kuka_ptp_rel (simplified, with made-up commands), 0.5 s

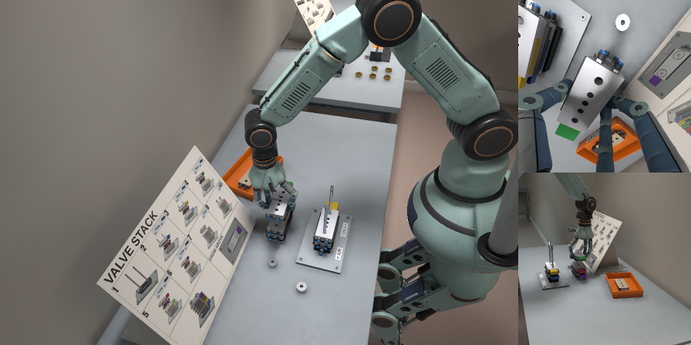R joints -19 30 103 -2 43 20, 442 163 108, -6 -1 -100, 100 2 -6, 33, tips 0 -58 146, 5 6 145, -6 6 145. Torso joints 282. Base. Camera 208 827 887, 27 -68 -68, -95 -31 -6

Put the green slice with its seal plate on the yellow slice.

PTP_REL {A1 -3.74, A2 -15.46, A3 9.54, A4 0.31, A5 8.35, A6 3.86}
GRIP(33.5)
SET_index({index_x 1.1, index_y -1.1, index_z 0.0})
SET_middle({middle_x -1.5, middle_y -1.8, middle_z 0.2})
